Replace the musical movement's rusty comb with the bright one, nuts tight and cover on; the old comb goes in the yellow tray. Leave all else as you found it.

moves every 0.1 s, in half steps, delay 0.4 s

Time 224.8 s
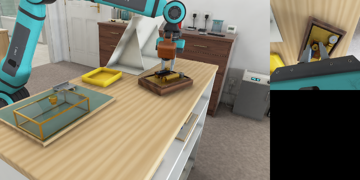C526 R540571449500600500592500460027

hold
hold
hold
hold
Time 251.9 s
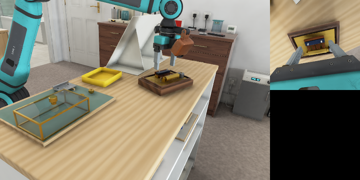C526 R536567444500600500578500563086

R496512499
hold
hold
hold
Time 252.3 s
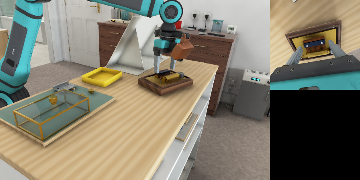C526 R536571444500600500578500562086

R498496499500500500478
hold
hold
R497498500
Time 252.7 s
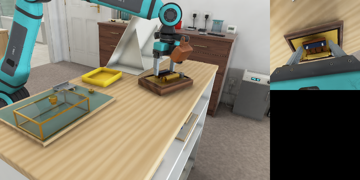C526 R536573444500600500578500562086

R496494499
R496490499
R497478498
R497464498
R497460498
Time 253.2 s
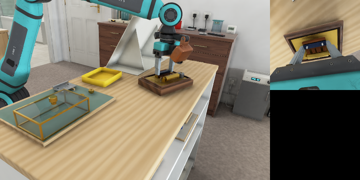C526 R536573444500600500578500562071

R498464499
R498478499
hold
R498494499
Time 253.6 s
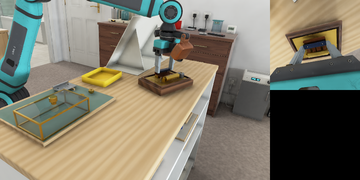C526 R536570444500600500578500562071

hold
hold
R487494494
R472492488500498500500
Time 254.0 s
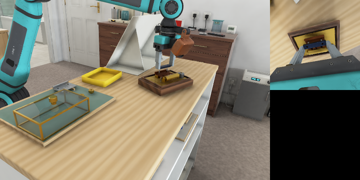C526 R536567444500600500578500562071

R437490470500492500500
R404490454500486500500
R373490438500482500500
R354490431500480500500
R346494429500480500500
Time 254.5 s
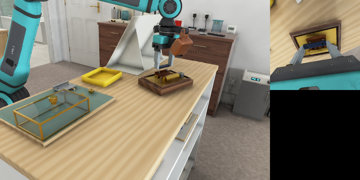C526 R533566443500600500578500563071

R346498430500480500500
R343500435499480501500
R342498439499480501500
R341498438499480501500
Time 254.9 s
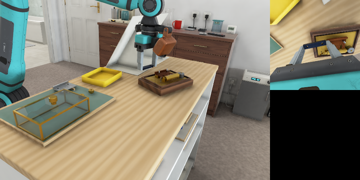C526 R514565433501600500571500570071

R340502433498480501500
R340518429500480503500
R347538431500480503500
R369560438498482501500
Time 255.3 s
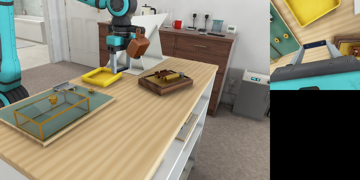C526 R488565422501600500563500578071

R398576447498486501500
R438572465
R468560482
R490538494500498500500
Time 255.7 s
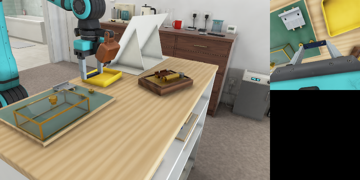C526 R463569411500600500554500584071

R498522501
hold
hold
hold
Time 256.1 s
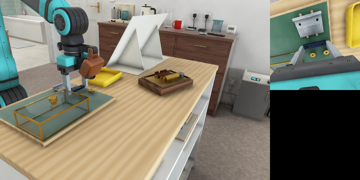C526 R453581405500600500549500587071

hold
hold
hold
R501498502
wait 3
R498498501500500500515
hold
